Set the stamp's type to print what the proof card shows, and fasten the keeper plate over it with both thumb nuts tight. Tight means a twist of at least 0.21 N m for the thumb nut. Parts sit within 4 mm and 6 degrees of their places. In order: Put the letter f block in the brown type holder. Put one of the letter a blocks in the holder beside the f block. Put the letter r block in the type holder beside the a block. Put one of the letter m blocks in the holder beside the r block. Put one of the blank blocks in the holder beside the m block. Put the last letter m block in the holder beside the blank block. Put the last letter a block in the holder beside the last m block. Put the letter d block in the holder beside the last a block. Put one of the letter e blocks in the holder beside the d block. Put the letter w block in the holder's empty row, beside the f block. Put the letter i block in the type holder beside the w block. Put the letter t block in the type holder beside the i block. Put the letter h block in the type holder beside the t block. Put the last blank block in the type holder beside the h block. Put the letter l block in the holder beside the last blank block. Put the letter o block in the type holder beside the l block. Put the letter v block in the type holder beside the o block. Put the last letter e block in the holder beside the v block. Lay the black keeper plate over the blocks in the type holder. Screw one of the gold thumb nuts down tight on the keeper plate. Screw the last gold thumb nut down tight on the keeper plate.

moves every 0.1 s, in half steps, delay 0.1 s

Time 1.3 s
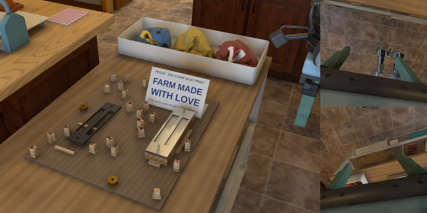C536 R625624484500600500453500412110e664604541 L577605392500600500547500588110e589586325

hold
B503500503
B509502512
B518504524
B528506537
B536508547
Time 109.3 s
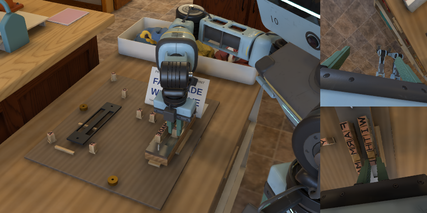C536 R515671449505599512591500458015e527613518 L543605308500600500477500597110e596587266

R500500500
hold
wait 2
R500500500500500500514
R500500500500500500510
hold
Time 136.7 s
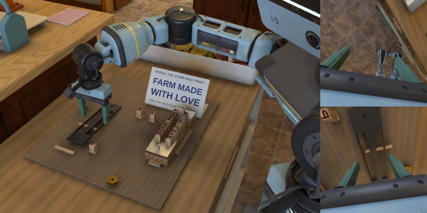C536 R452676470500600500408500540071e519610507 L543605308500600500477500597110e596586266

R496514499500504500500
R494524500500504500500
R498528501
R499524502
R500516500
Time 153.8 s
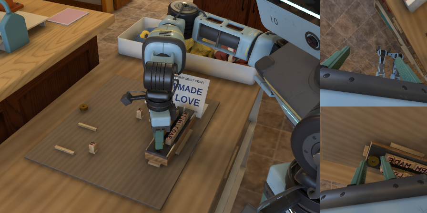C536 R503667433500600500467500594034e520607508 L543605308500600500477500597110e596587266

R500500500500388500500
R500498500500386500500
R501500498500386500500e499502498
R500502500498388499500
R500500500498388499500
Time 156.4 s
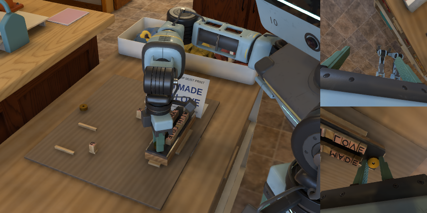C536 R503670433500600500504500400027e520611508 L543605308500600500477500597110e596587266

R500502500502614501500
R500502500500614500500
R500502500500614500500
R500502500500614500500e500498500
R500500500500614500500
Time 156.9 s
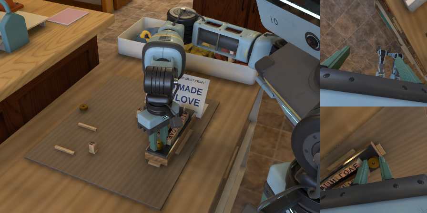C536 R503670433500600500414500448027e520611508 L543605308500600500477500597110e596587266

R500502500500614500500
R502502501500614500500e501498502
R502502501500614500500
R502502501500612500500e501492498
R500502500500612500500
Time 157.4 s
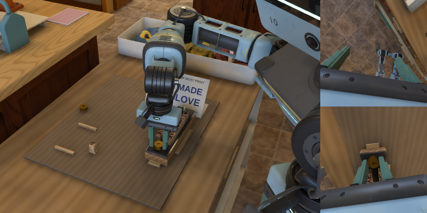C536 R503670433500600500409500541027e520610508 L543605308500600500477500597110e596587266

R501502498500614500500
R501502498500614500500
R501502498500614500500e499494498
R500502500500612500500
R500502500500612500500
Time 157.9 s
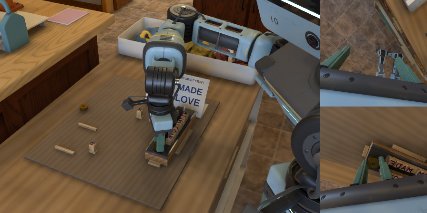C536 R503670433500600500492500600026e520609508 L543605308500600500477500597110e596587266

R500502500500614500500e499500498
R500502500500614500500
R500502500500614500500e500496500
R500502500500610500500
R500502500500586500500
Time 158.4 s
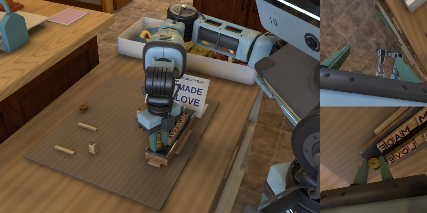C536 R503670433500600500588500547026e520609508 L543605308500600500477500597110e596587266

R500500500500560500514
R500500500500532500507
hold
hold
hold
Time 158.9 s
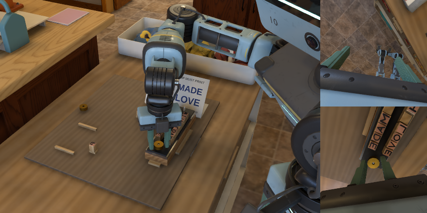C536 R503670433500600500598500520034e520609508 L543605308500600500477500597110e596587266

hold
R500488500500480500500e501488498
R500476500500456500500e502486501
R500482500500426500500e502490501
R500494500500400500500
R498500499500388500500
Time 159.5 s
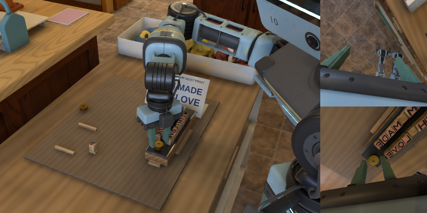C536 R503667433500600500581500559034e520607508 L543605308500600500477500597110e596587266

R498500501500388500500
R499500502500388500500e501500502
R500500500500388500500
R500500500500388500500
R500502500500388500500
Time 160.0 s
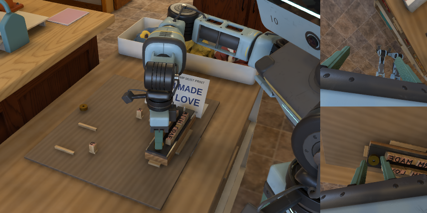C536 R503667433500600500478500597034e520609508 L543605308500600500477500597110e596587266

R500500500500388500500e500498500
R500500500500386500500
R500500500500386500500
R500500500500388500500
R500500500500388500500e500498500
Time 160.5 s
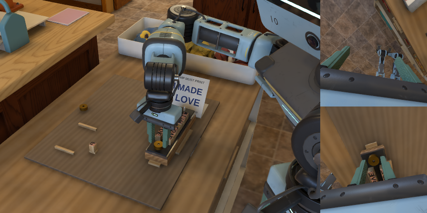C536 R503667433500600500407500538034e520610508 L543605308500600500477500597110e596587266

R500500500500388500500
R500500500500386500500
R500500500500386500500
R500500500500386500500e500498500
R500500500500388500500
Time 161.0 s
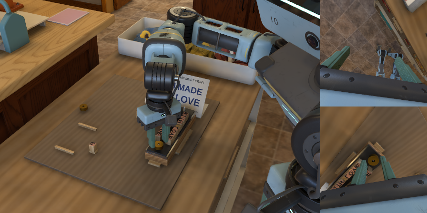C536 R503667433500600500430500429034e520610508 L543605308500600500477500597110e596587266

R500500500500388500500
R500504500501386498500
R500508500501386498500e499504502
R500514500500384500500e500500500
R500518500500388500500
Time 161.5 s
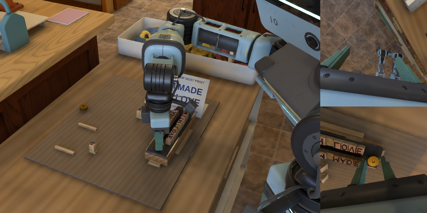C536 R503669433500600500528500404034e520611508 L543605308500600500477500597110e596587266

R500514500500416500500
R499508502500450500482
R499502502500478500500
R502500501500494500500
hold
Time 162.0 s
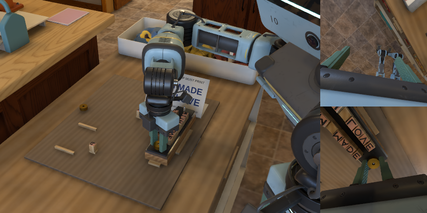C536 R503671433500600500567500425027e520613508 L543605308500600500477500597110e596587266

hold
hold
R500500500500538500500
R500502500500576500500e500496500
R500500500500598500500
R500500500500610500500
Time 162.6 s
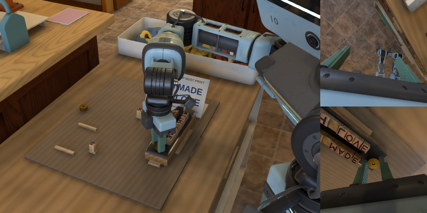C536 R503671433500600500535500406027e520613508 L543605308500600500477500597110e596587266

R502500501500612500500e500500500
R501500502500612500500
R502500501500612500500e501496502
R502502501500614500500
R502502501500614500500
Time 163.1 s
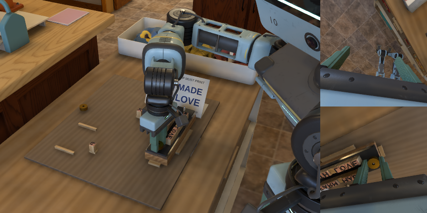C536 R503671433500600500428500431027e520612508 L543605308500600500477500597110e596587266

R502502501500614500500e500500500
R502502501500614500500
R502502501500614500500e500496500
R502502501500614500500
R502502501500612500500
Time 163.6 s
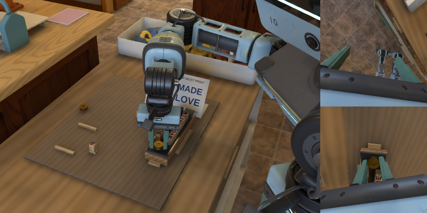C536 R503671433500600500402500520027e520612508 L543605308500600500477500597110e596587266

R502502501500614500500e500498500
R502502501500614500500
R502502501500614500500
R502502501500614500500e500498500
R502502501500612500500
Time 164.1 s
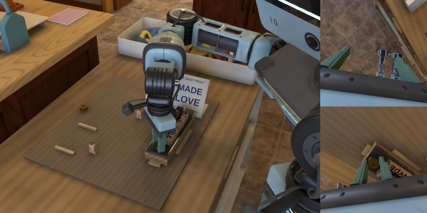C536 R503671433500600500481500598027e520612508 L543605308500600500477500597110e596587266

R500502500500612500500
R501500498500614500500e499496498
R501500498498614499500
R501500498498614499500
R501500498500608500500e499494498
